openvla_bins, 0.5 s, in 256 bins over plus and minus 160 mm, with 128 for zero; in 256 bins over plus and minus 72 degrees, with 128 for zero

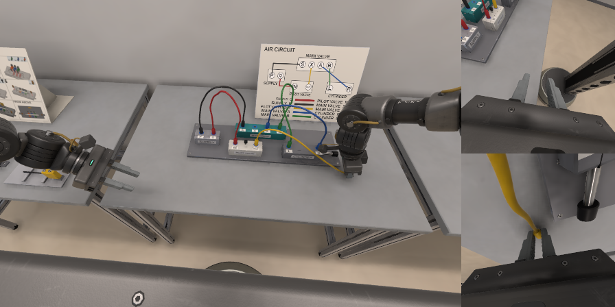R 433 71 729, 36 60 72, 18 -80 57, 14. L -280 77 563, 77 42 48, -7 81 -58, 34. Base. Head 5 54. Camera 657, 0 -58 -81

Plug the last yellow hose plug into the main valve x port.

122 121 117 128 128 128 1 128 128 128 128 128 128 80 128 128 128 128 128
